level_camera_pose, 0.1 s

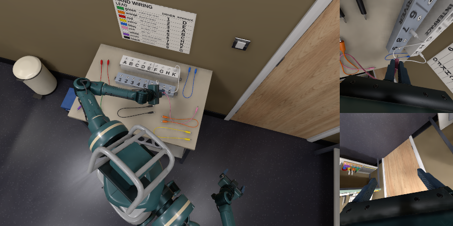R 387 1245 91, 52 71 48, -68 0 73, 110. L -9 1213 593, 52 71 48, 0 -56 83, 10. Base. Camera 1344, 3 93 35, 100 -3 0
R597811273552571548432500573110 L498803398552571548500444583010 B500500500

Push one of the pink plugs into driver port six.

L494803401552571548487452586000
